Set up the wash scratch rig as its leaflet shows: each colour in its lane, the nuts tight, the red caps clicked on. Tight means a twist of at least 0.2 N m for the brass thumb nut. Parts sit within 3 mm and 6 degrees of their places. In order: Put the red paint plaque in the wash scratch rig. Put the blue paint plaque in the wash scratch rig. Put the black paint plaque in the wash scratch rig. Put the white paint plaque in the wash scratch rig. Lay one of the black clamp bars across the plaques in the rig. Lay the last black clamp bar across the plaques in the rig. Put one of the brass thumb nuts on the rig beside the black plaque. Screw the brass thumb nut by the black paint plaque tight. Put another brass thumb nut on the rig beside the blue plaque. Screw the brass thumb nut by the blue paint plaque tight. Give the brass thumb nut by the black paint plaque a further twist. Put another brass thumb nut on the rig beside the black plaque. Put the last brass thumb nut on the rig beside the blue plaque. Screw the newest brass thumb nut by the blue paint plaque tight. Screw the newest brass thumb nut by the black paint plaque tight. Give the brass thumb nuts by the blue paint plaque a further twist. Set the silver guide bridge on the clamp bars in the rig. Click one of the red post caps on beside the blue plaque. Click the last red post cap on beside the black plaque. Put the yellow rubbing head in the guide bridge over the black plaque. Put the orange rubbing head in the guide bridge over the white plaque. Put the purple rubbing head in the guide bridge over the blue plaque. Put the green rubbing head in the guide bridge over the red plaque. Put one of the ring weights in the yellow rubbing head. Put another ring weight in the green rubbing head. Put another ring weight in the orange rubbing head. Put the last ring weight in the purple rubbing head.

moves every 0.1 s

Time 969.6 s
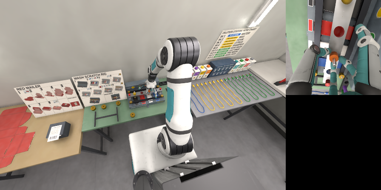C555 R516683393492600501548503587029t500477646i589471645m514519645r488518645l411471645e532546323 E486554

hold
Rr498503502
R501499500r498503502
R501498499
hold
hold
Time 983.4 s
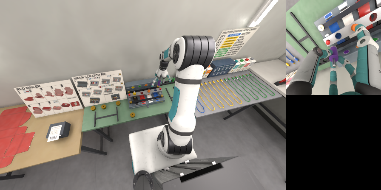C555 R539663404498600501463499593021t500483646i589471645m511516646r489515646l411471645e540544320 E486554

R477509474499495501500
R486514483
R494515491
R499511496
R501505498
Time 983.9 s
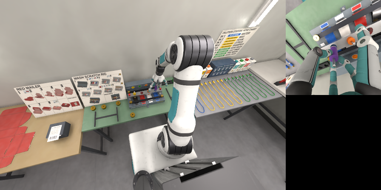C555 R533670397498600500460500592021t500483646i589471645m511516646r489515646l411471645e538542318 E486554

hold
hold
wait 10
R501500499t500519488m489486490r511486490
Rt500521486m488484489r512484488
R500500498
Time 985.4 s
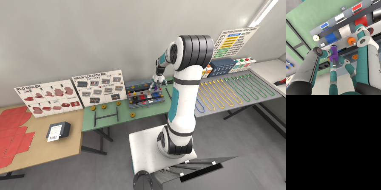C555 R533670397498600500460499592020t500483646i589471645m511516646r490515646l411471645e538543319 E486554

R499500498501500500500
R499500498501500499500
R500500499
R500500499
R501500499
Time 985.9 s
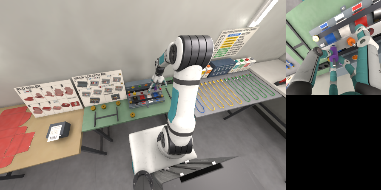C555 R533671397499600500460499592020t500483646i589471645m511516646r490515646l411471645e538543318 E486554

hold
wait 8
R500500500
R500502500
R501503500
hold
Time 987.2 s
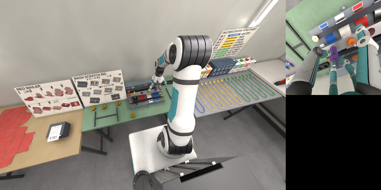C555 R533672397499600500460499592020t500483646i589471645m511516646r490515646l411471645e538543319 E486554

R502501499
hold
R501501499
R500502499
R500502499t501520487m488483488
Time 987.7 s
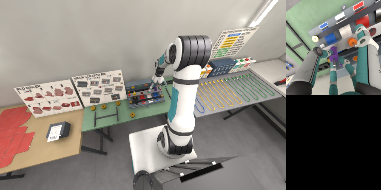C555 R533673397499600500460499592020t500483646i589471645m511516646r490515646l411471645e538543320 E486554

R500502499
R500502499
R500502499
R501503499
R501504499
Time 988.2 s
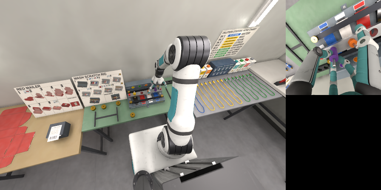C555 R533675397499600500460499592020t500483646i589471645m511516646r490515646l411471645e538544321 E486554

R500504499
R500504499
R501505499
R501505499
R501505499
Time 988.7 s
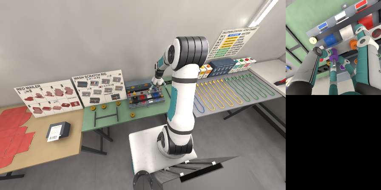C555 R533678397499600500460499592020t500483646i589471645m511516646r490515646l411471645e537545322 E486554

R501505499
R501505499
R500505499
R501505499
R501504499
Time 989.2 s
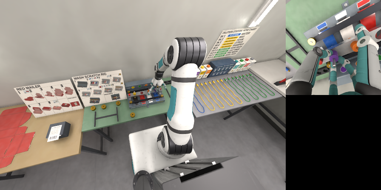C555 R533681397499600500460499592020t500483646i589471645m511516646r490515646l411471645e537546324 E486554

R501502499
R501501499
hold
R500500500
R500501500
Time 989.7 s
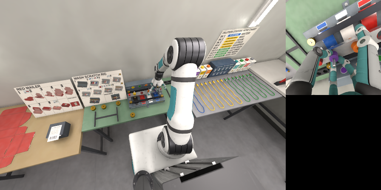C555 R533682397498600500460499592020t500483646i589471645m511516646r490515646l411471645e537547325 E486554

hold
R500500499
R500500499
R501501498
hold
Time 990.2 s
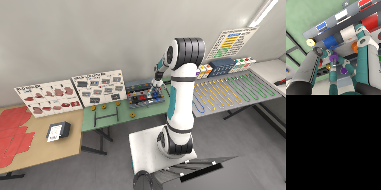C555 R533683397499600500460499592020t500483646i589471645m511516646r490515646l411471645e537547325 E486554

hold
hold
Rt501520488r512483488
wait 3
R501499499t501518489m489484489r511485489
R501498499t500508496m495493496r505493496
Rt500500499m500500501r500500501
R501498499t500499500m500501500r500501500
R501497499m500501500r500501500
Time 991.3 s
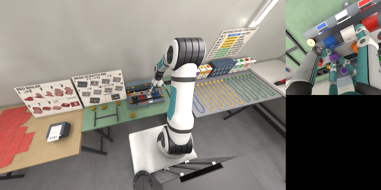C555 R533683397499600500460499592023t500481646i589471645m512517647r489516647l411471645e537547325 E486554

R501497499t500500499m500500499r500501499
Rt500499499m501501499r499501499
Rt500496499m502503499r498503499
hold
Rt500497500i503499499l497499499
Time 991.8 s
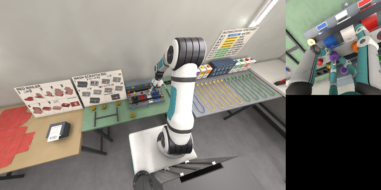C555 R533682397499600500460499592030t500478645i589471645m514520646r487519646l411471645e537547325 E486554

Rt500498501i510497495m500500501l490497495
R500497499i513496492m500500501r499501501l485495491
R501491499i513496492l486496491
R502483500i511496492l488496491
R503473502t500499500i511497491l490497492
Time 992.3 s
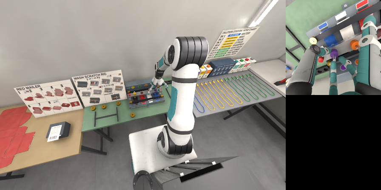C555 R533677397499600500460499592033t500476646i606465635m514520647r486520647l394465635e538545323 E486554

R507467507i506498495
R516468513500501500500l495499496
R524474520500504499500m501500500l498499498
R530486526501508498500i504499496
R533496529501510497500
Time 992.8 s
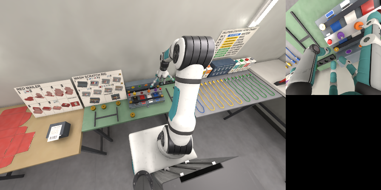C555 R544665408500600501467499595034t500475646i611464631m515520647r486520647l388463630e541544321 E486554

R535500531502511496500l499500499
R535500530502512496500i503499497
R535501529502512496500
R536501528502511496500
R535501530502511496500
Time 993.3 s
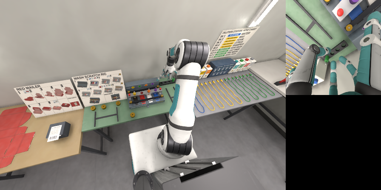C555 R563665424508600503488498599034t500475646i611464631m515520647r486520647l387463629e547553332 E486554

R534500530502512496500
R534500530503512496500
R535499530503511496500
R534500530502511496500
R531507527502510496500
